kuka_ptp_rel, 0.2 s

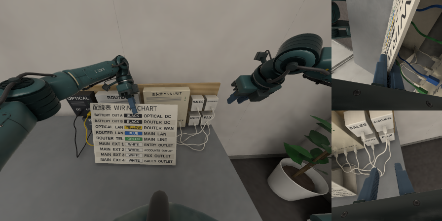R joints 118 69 -98 120 -97 81 -128, 469 -289 1104, 53 0 -85, 0 -100 0, 30. L joints 97 16 -98 45 -53 107 -57, 528 117 1024, -46 -26 -85, 88 -7 -46, 3. Torso joints 385. Base. Camera 116 -4 1327, 80 -4 -60, -5 -100 0

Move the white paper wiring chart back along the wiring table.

L: PTP_REL {A1 -0.04, A2 -0.14, A3 -0.02, A4 -0.29, A5 -0.03, A6 0.07, A7 -0.14}
L: GRIP(0.0)
